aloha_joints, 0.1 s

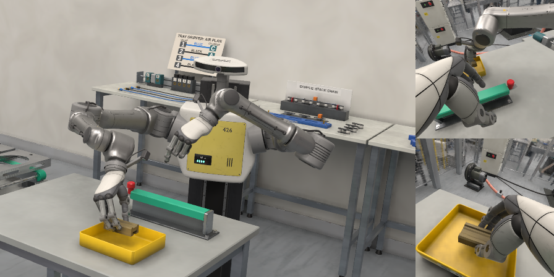R joints 88 54 -77 66 -102 53 -114, 830 -192 62, 15 36 -92, 93 -37 1, 32, tips 14 25 134, 26 73 135, 7 73 135, -11 47 60. L joints 88 38 -46 98 -101 77 -117, 542 -98 189, -16 -38 -91, -92 40 0, 38, tips 12 -13 134, 16 -88 135, 7 -47 80, -11 -43 71. Torso joints 548. Camera 2312 161 693, -97 -9 -24, -11 99 8
[1.535, 0.667, -0.797, 1.719, -1.761, 1.348, -2.042, 0.37, 0.012, -0.013, 0.134, 0.016, -0.088, 0.135, 0.007, -0.047, 0.080, -0.011, -0.043, 0.071, 1.544, 0.942, -1.349, 1.148, -1.775, 0.929, -1.993, 0.31, 0.014, 0.025, 0.134, 0.026, 0.073, 0.135, 0.007, 0.073, 0.135, -0.011, 0.047, 0.060, 0.548]

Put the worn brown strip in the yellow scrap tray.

[1.535, 0.667, -0.797, 1.720, -1.761, 1.348, -2.042, 0.37, 0.012, -0.013, 0.134, 0.016, -0.088, 0.135, 0.007, -0.047, 0.080, -0.011, -0.043, 0.071, 1.515, 0.936, -1.360, 1.162, -1.803, 0.897, -1.964, 0.17, 0.017, 0.057, 0.124, 0.024, 0.056, 0.131, 0.006, 0.058, 0.129, -0.011, 0.047, 0.060, 0.548]
